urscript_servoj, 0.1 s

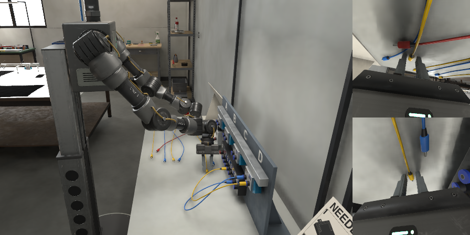R joints 33 -3 -38 45 11 -91 122, 544 -180 18, -8 -40 -91, 98 -19 0, 24. L joints 36 9 -45 40 13 -84 109, 572 357 18, -2 62 -79, -100 -3 0, 24. Torso joints 932. Base. Camera 222 -1265 731, 14 92 -37, 99 -15 0
servoj([0.5751, -0.0537, -0.6700, 0.7930, 0.1857, -1.5874, 2.1317]) # right
rq_move(200) # right
servoj([0.6235, 0.1564, -0.7877, 0.6915, 0.2315, -1.4579, 1.9006]) # left
rq_move(199) # left
set_torso([0.932])
set_base([0.000, 0.000, 0.0000])

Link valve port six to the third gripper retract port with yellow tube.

servoj([0.5720, -0.0542, -0.6717, 0.7926, 0.1868, -1.5830, 2.1328]) # right
servoj([0.6250, 0.1521, -0.7873, 0.6818, 0.2308, -1.4496, 1.9023]) # left
set_base([0.000, 0.000, -0.0003])
